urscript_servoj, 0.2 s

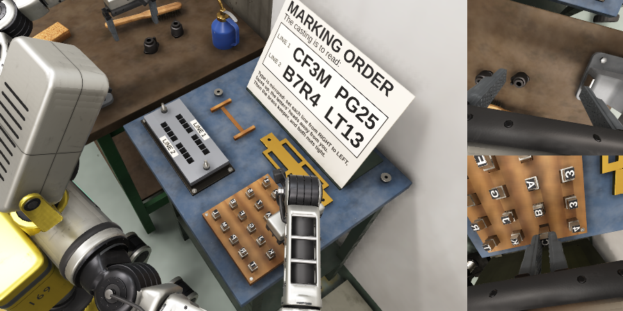R joints 116 76 -105 114 -80 97 -38, 369 -347 54, 0 0 -100, 97 -24 0, 12. L joints 121 43 -109 66 -70 102 -82, 518 322 164, 0 0 -100, -97 23 0, 110. Torso joints 355. Base. Camera 52 -487 912, 38 37 -85, 67 -74 -2
servoj([2.0310, 1.3338, -1.8344, 1.9977, -1.3937, 1.6929, -0.6700]) # right
rq_move(228) # right
servoj([2.1199, 0.7428, -1.8951, 1.1522, -1.2287, 1.7850, -1.4265]) # left
rq_move(0) # left
set_torso([0.355])
set_base([0.000, 0.000, 0.0000])

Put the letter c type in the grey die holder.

servoj([2.1319, 1.2639, -1.8527, 1.9777, -1.3135, 1.7385, -0.6184]) # right
rq_move(255) # right
servoj([2.1198, 0.7428, -1.8951, 1.1509, -1.2287, 1.7852, -1.4276]) # left
set_base([0.000, 0.000, -0.0003])
